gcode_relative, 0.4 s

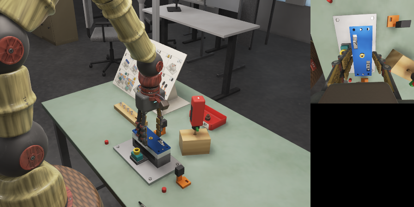R 486 60 97, 0 0 -100, 99 -14 0, 57. Camera -100 -562 735, 60 61 -51, 71 -70 0

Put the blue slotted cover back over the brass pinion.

G91 G1 X-0.7 Y-0.5 Z4.4 A0.0 B0.0 C0.0 S47.7
